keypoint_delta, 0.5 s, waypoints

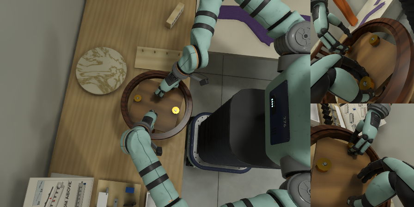R 59 826 261, 0 100 0, -86 0 -50, 38, tips 13 14 105, 20 65 106, 5 65 105. L -3 856 144, 0 100 0, -33 0 -94, 22, tips 13 -21 104, 20 -56 105, 5 -56 105. Base. Camera 1841, 2 97 25, 100 -2 0

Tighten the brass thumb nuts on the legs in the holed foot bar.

R508500484489500520513500479t500501500i500500500m500500500 L500500499506500516495500485t503485496i499509498m500508497
